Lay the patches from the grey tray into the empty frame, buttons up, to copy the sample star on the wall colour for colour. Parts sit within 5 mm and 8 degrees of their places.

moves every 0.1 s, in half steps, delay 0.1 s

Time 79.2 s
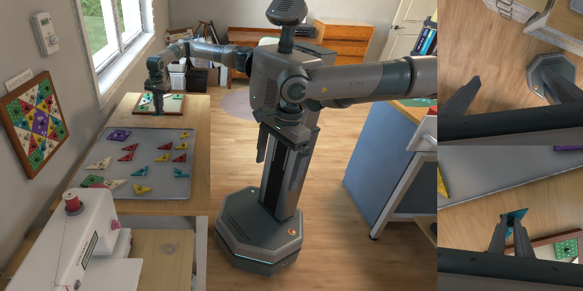C534 R425671584500600500408500538014e461600662 L546622396500600500449500586128e630544395

R502498652502498501500
R504498653
R503498655500498500500
R503498655
R504498653502496501500
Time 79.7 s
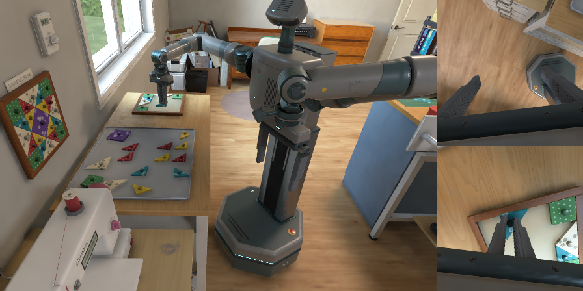C534 R425671615500600500407500537014e481594679 L545621396500600500449500586128e630544395

R504500653e587474548
R502502652e581480540
R503506648500498500500e573486534
R503512639500498500500
R503516623
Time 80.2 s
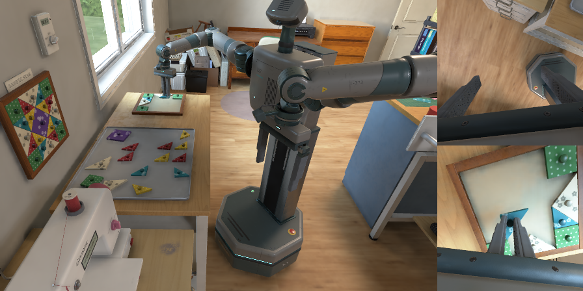C534 R425672645500600500406500535014e498590687 L545621396500600500449500586128e630543395

R504520600502498501500
R504518575
R504514550
R501508530
R501502514
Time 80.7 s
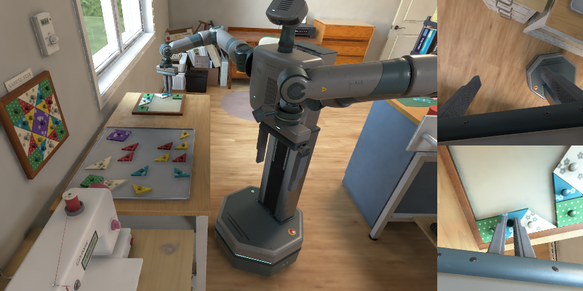C534 R425676660500600500406500534014e503588689 L545621396500600500449500586128e630543395

R502500505
hold
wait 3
R504498497
R502496497
hold
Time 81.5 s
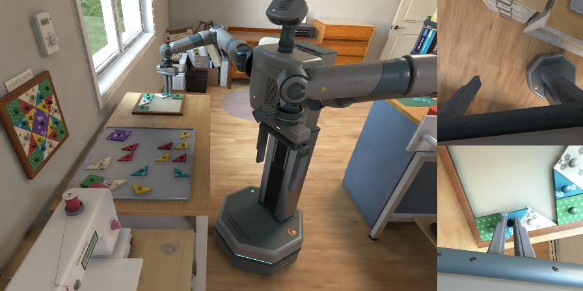C534 R425676660500600500406500534014e503588689 L545621396500600500449500586128e630543395

hold
R503498499
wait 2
R503508499
R503520499
R501528498500498500500
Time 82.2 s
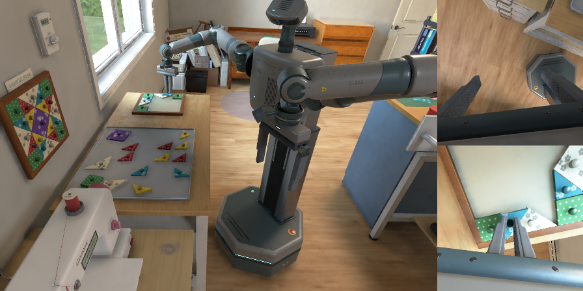C534 R425677660500600500406500534014e503588689 L545621396500600500449500586128e630543395

R502530501
R504522505
R507516508
R507510508
R506506506500500500514
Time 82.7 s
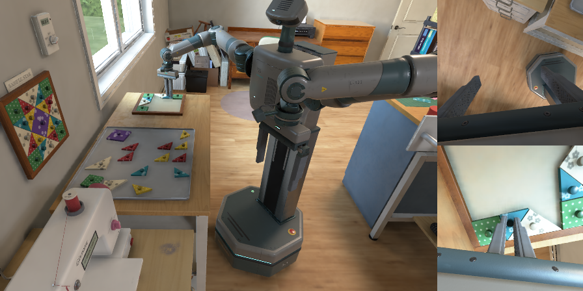C534 R426682661500600500406500534014e502588689 L545621396500600500449500586128e630543395

hold
R502500501
hold
hold
R503490499
R503480499
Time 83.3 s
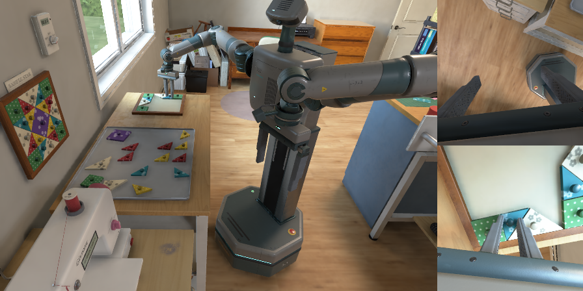C534 R426683661500600500406500534028e502588689 L545622396500600500449500586128e630543395

R504466497
R504456493
R507452479
R511454460500502500500e502506501
R516464434
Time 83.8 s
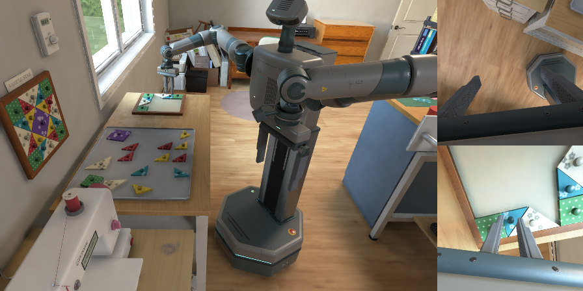C534 R426676660500600500406500534028e503587689 L545621396500600500449500586128e630543395

R521472409
R529482386500502500500
R533490370
R536494360
R536498357498502499500
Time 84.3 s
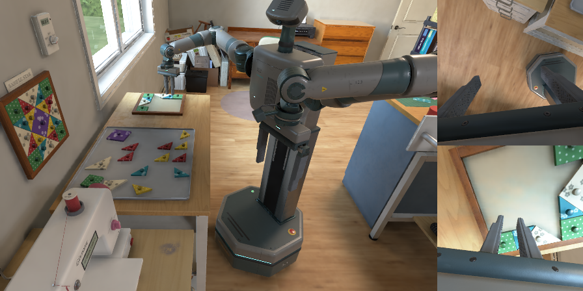C534 R431671640500600501406500535028e498589687 L545621396500600500449500586128e630543395

R536498357498502499500
R535498359498504499500
R535498359
R533500358
R536500357498502499500
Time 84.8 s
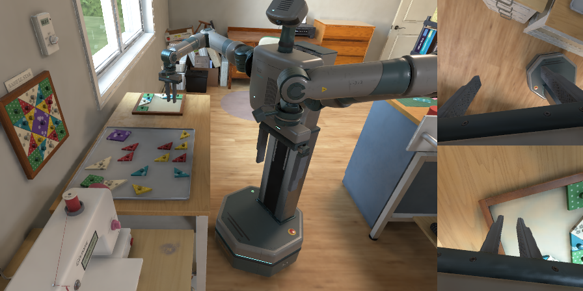C534 R438671611500600501407500537028e483593680 L545622396500600500449500586128e630543395

R536500357
R536500357500502500500
R535498359500502500500e390534402
R535498359e392532394
R536496360498502499500e396524383
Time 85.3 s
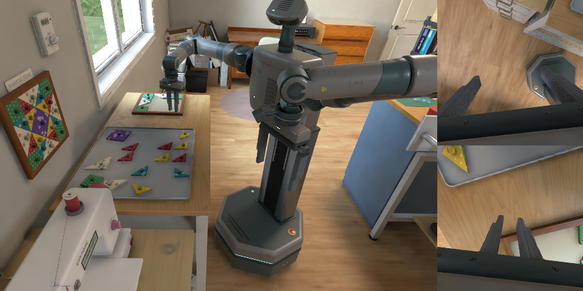C534 R444672582500600501408500538028e462600662 L545622396500600500449500586128e630543395

R537496358498502499500
R537498358498504499500
R536498357
R535500359
R535498359499502502500
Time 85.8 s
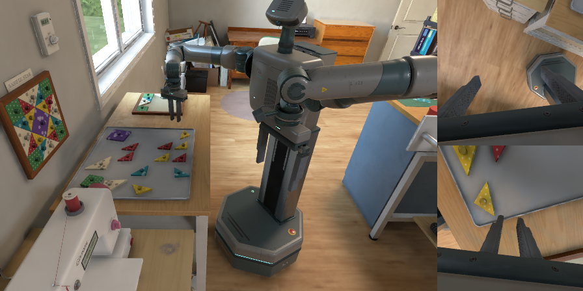C534 R451671554500600501408500540028e443606635 L545622396500600500449500586128e630544396

R535498359
R536498360499502502500e452514339
R536498360
R535502359498502499500
R534508361498504499500
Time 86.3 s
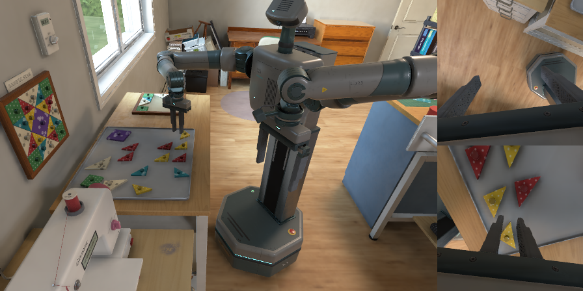C534 R458671525500600501409499541028e433609603 L546622396500600500449500586128e630543395

R532516369
R529522381
R525526402
R520528422
R514524446
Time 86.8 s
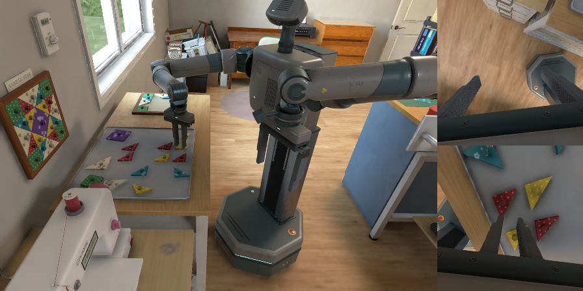C534 R464675501501600501410500543028e433614578 L546622395500600500449500586128e630543395

R510518465
hold
R504504493499502502500
hold
hold
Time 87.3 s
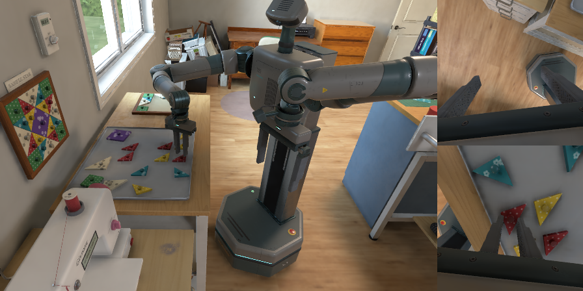C534 R466679494500600501410500543028e434615573 L546622396500600500449500586128e630543396

hold
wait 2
R500500504
R499500506
hold
hold
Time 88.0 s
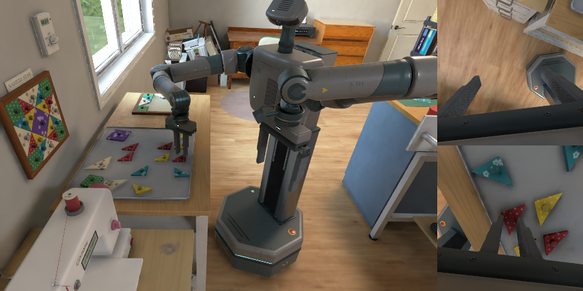C534 R465679495500600501410500544028e434616573 L546622396500600500449500586128e630543395

hold
R501498503
hold
R501500503
R499508502
R499518502
R499524502
R499524502
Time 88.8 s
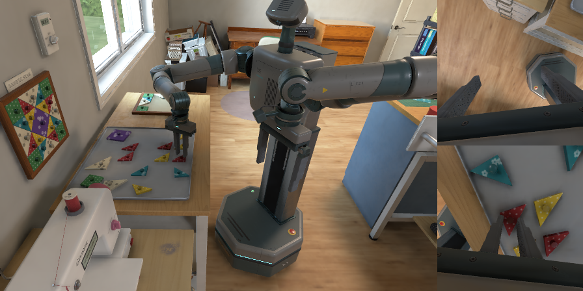C534 R465681495500600501410500544028e435617573 L546622396500600500449500586128e630543395

R499516502
R501510503
hold
hold
hold
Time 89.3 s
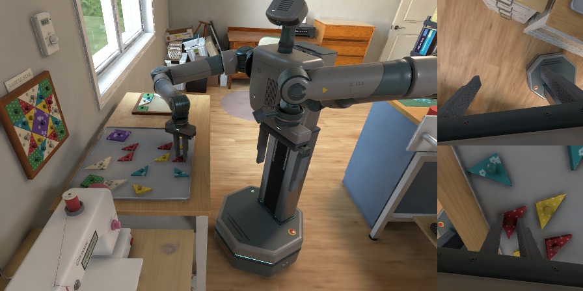C534 R465684495500600501410500544028e435618574 L546622396500600500449500586128e630543395

R501498503500500500479
hold
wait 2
R501492503
R501484503
R501468503
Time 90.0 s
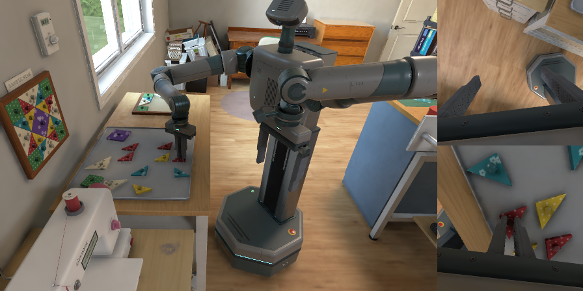C534 R465683495500600501410499544014e435618574 L546622396500600500449500586128e630543395

R499456506e494468499
R496448516498504499500
R489446533500508500500
R480454557500514500500
R471462582500522500500
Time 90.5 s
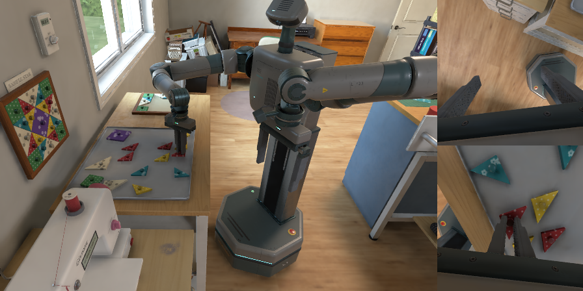C534 R464675497500600500411500546014e433612577 L546622395500600500449500586128e630543395

R462474605500528500500
R456486624501534498500
R454494637501536498500
R452500640501538498500
R451500642500538500500
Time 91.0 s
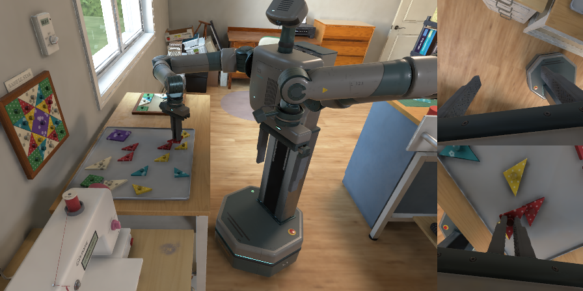C534 R456671519500600500422500563014e434610604 L546622396500600500449500586128e630543395

R451500642502538501500e536484653
R450498644502538501500e545476653
R451498642502538501500
R450498644500538500500
R450498644500538500500
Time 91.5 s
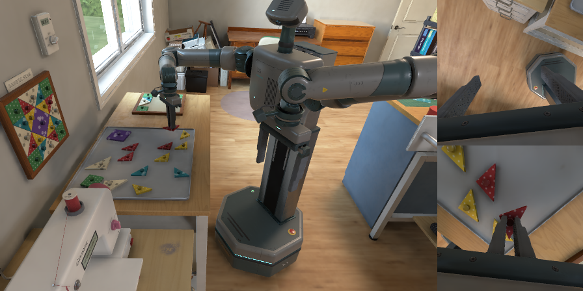C534 R445671547500600500442500581014e443606635 L546622396500600500449500586128e630544395

R448498643500538500500
R449498641502540501500
R449498641502540501500
R449498641502538501500
R449498641502538501500
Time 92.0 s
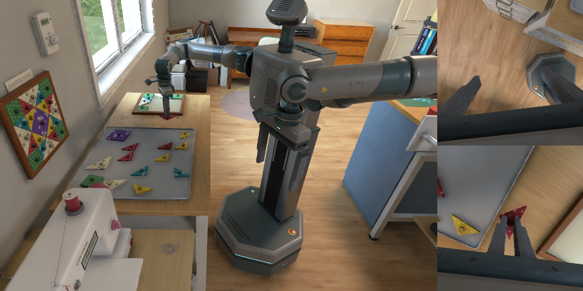C534 R435671575500600500466500594014e459602660 L546622396500600500449500586128e630543395

R448498643500538500500
R449498641500538500500
R451498642500538500500
R452498640502538501500
R451498642502538501500
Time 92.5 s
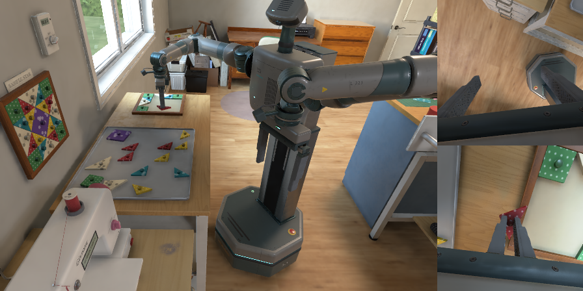C534 R424671604501600499492501600014e474596674 L545622396500600500449500586128e630543395

R449496641502540501500
R452498640502540501500
R452500640502538501500
R452502640502538501500
R452506636501536503500
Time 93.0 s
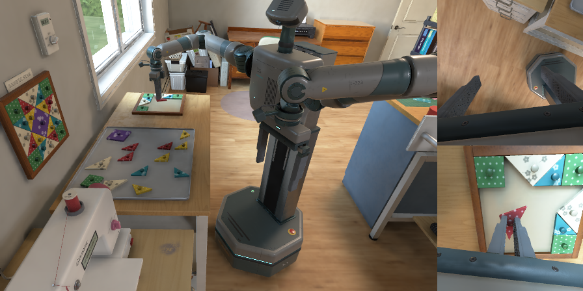C534 R414671632501600500519500598014e483592680 L545621396500600500449500586128e630543395

R454512628502536501500e511502509
R460516613502530501500e504504505
R467518592502526501500e497508501
R476516569503518502500
R484514546503512502500
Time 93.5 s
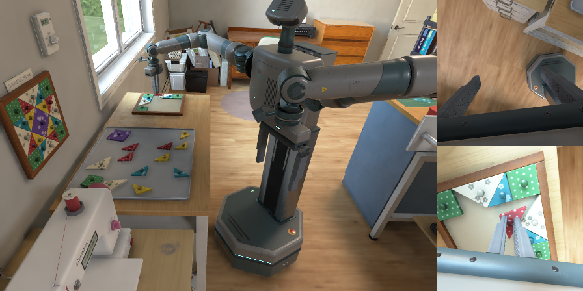C534 R405674655501600499540500592014e484593681 L545621396500600500449500586128e630543395

R492508527
R498502512502504501500
hold
R502498501
hold
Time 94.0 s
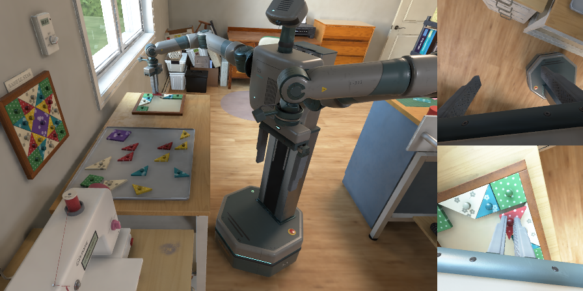C534 R403676660501600501544499590014e484593680 L545621396500600500449500586128e630543395

hold
hold
hold
R504496497
R505496496
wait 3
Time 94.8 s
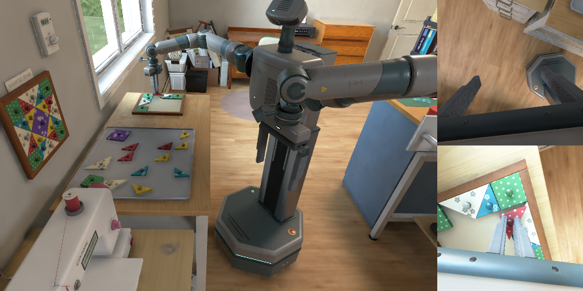C534 R404676659501600501544499590014e484593680 L545621396500600500449500586128e630543395

R500510500
R500522500
R500530500
R499530502499500502500
R499524506
R497516510
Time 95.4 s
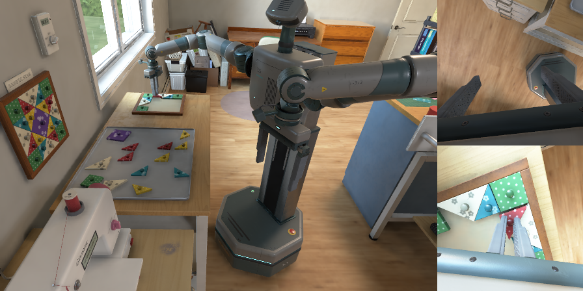C534 R403680659501600500544500590014e483594680 L545621396500600500449500586128e630543395

R497510510
R499506506500500500514
hold
hold
hold
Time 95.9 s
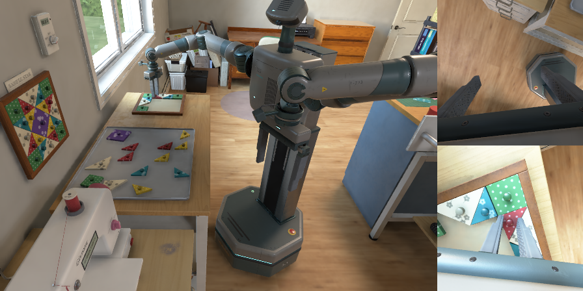C534 R402683661500600500544500590028e483594679 L545622396500600500449500586128e630543395

R503496499
R503488499
R503478499
R502464497
R502454492500498500500
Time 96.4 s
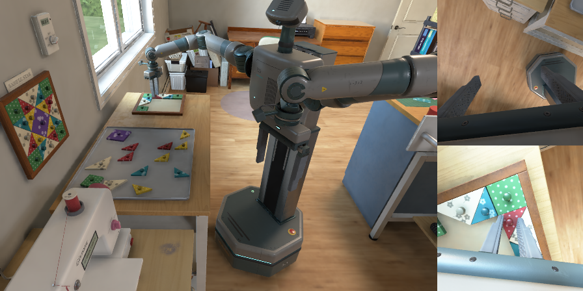C534 R402680661500600500544500590028e483594680 L545621396500600500449500586128e630543395

R502450476500494500500
R503452458500488500500
R502460430500482500500
R501470407500476500500
R501482382500470500500
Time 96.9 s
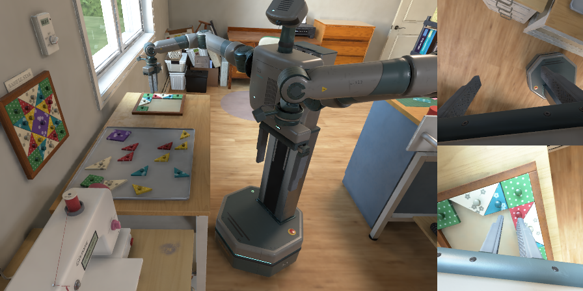C534 R402672652500600500536500593028e482593679 L545621396500600500449500586128e630543395

R501492366500466500500
R502498357500464500500
R501500354500462500500
R503498355498462499500
R503496355498464499500
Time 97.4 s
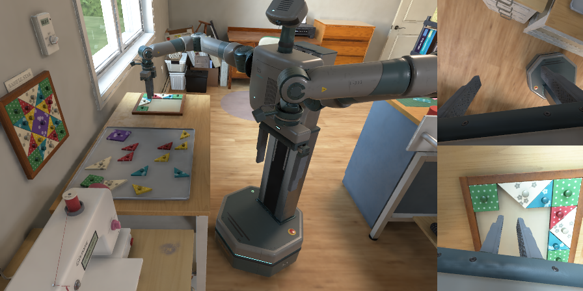C534 R402672624500600501512499599028e472597672 L545622396500600500449500586128e630543395

R503496355498464499500e429520438
R501496354500464500500e429516433
R501498354500462500500
R501496354500462500500
R503498355500462500500
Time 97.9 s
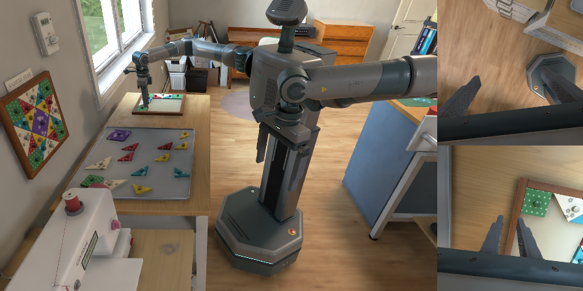C534 R402671595500600501486499599028e458601658 L545622396500600500449500586128e630543395

R503498355499464502500
R503498355499464502500
R503498355497464501500
R503496355498462499500e438510390
R503498355498462499500
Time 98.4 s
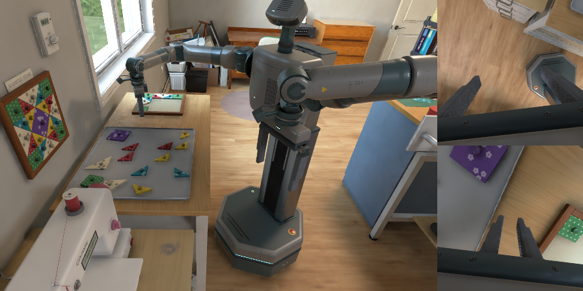C534 R402671565500600500462500592028e445605639 L545622396500600500449500586128e630543396

R503498355500462500500
R500498356500464500500
R502502357499464502500
R502508357499464502500
R504516365499464502500
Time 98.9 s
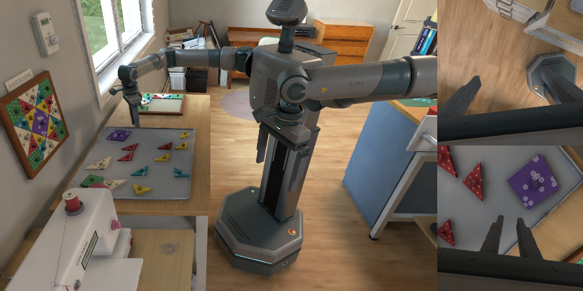C534 R402672536501600501439500579028e435607614 L545622396500600500449500586128e630543395

R503522376499468502500
R503528396499474502500
R503528417499480502500
R502526442499484502500
R502518464
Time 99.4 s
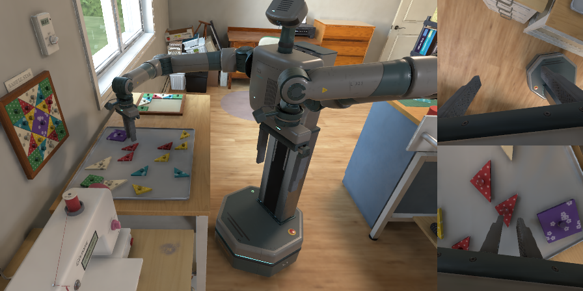C534 R403677515500600501426500567028e432610595 L546622396500600500449500586128e630543396

R501512482
R501504494498498499500
R501500498
hold
hold
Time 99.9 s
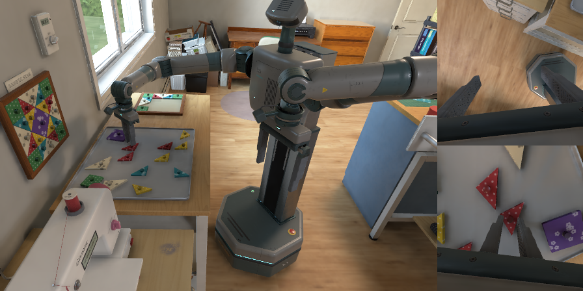C534 R403679513500600500424500565028e432610592 L546622396500600500449500586128e630544396

hold
hold
hold
R500498504
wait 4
R502510501
R502520501
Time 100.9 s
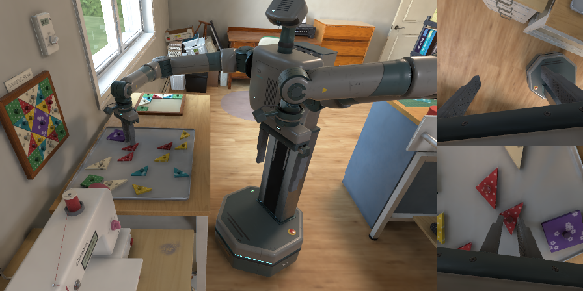C534 R403679513500600500424500565028e432611593 L546622396500600500449500586128e630543395

R502528501
R502524501
R501518503
R501510503
hold
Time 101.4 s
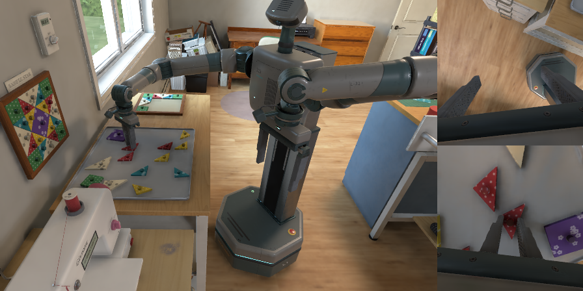C534 R403684513501600500424500565028e433613592 L546622396500600500449500586128e630543395

hold
R502500501500500500479
hold
hold
hold
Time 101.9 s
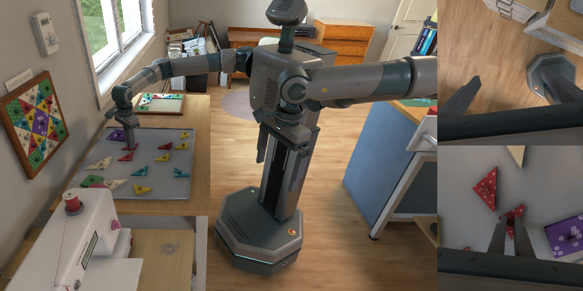C534 R403684513500600500424500565014e433613592 L546622396500600500449500586128e630543395

R501496503
R501488503
R501476503
R500460504
R501448510
R500444525
R498448545500498500500
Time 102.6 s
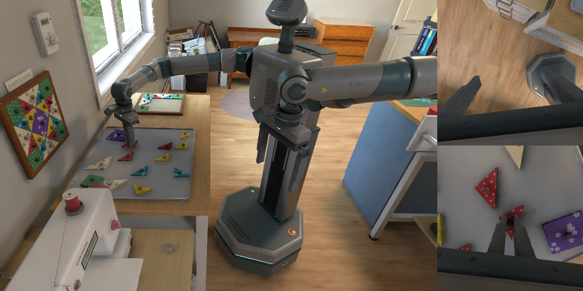C534 R403678513500600500424500565014e432610594 L546622396500600500449500586128e630543395

R496458573
R495468600500496500500
R494480622e515482604
R495490637500496500500
R493496645500496500500
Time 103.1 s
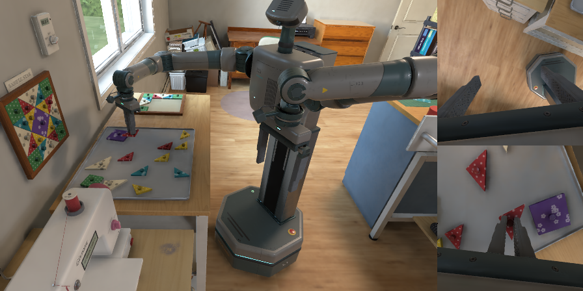C534 R401671530500600500423500564014e434606611 L546622396500600500449500586128e630543395

R492498646500496500500
R493498649501496498500
R493498649501496498500
R494498652501496498500
R494500652500496500500
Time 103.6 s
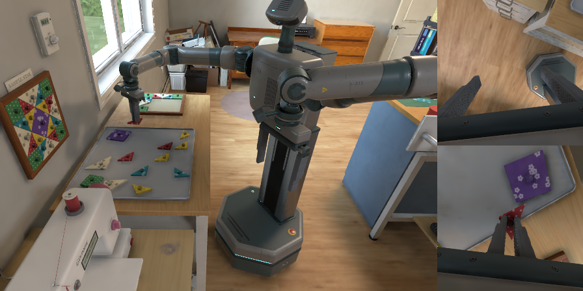C534 R399671559500600500421500562014e443604636 L546622396500600500449500586128e630543395

R494500652500496500500
R493498649500496500500
R493496649501496498500
R493496649503494499500
R493500649
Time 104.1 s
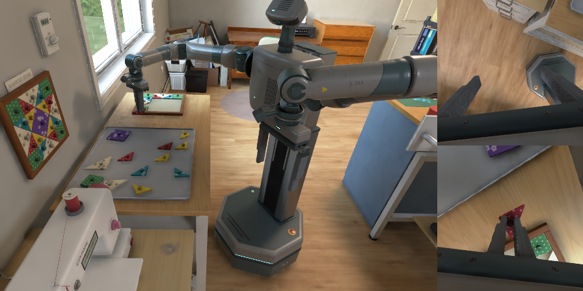C534 R397671589500600500419500559014e455602655 L546622396500600500449500586128e630543395

R495504648502496501500
R495510641500496500500
R495514630
R495518607502496501500
R496518585
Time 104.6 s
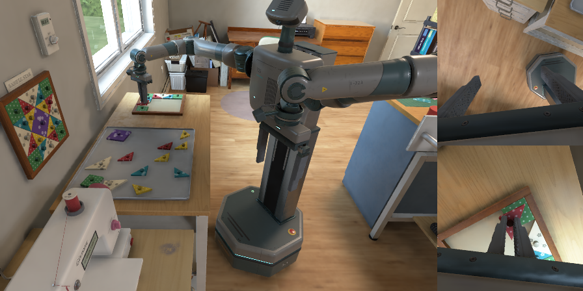C534 R396673618501600500418501557014e466599667 L546621396500600500449500586128e630543395

R498514561
R500510541
hold
R503502511
hold
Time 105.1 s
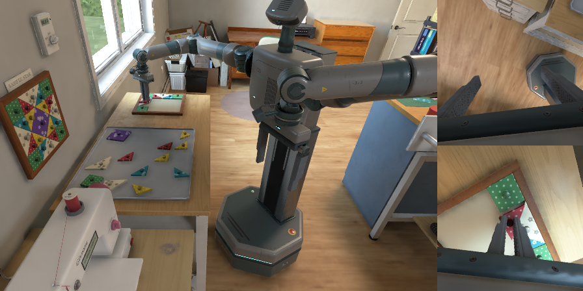C534 R395676628500600501417500556014e469599669 L545621396500600500449500586128e630543395

hold
hold
R503498499497500501500
hold
R502504501
R501514498
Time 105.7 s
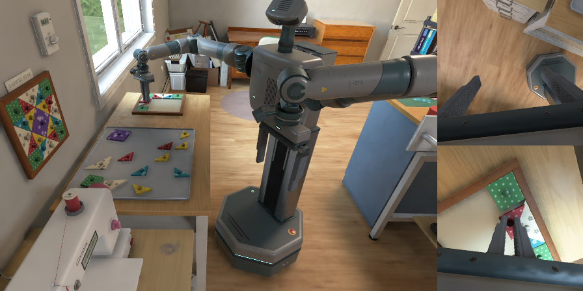C534 R395676628500600500417500556014e469598670 L545621396500600500449500586128e630543395

R501526498
R501530498
R501528498
R496520495
R494512494
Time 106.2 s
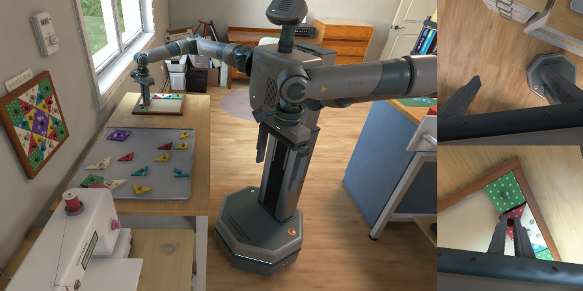C534 R395681628500600500417500556014e468600669 L545621396500600500449500586128e630543395

R495508497
R498504499500500500514
R500502500
hold
hold
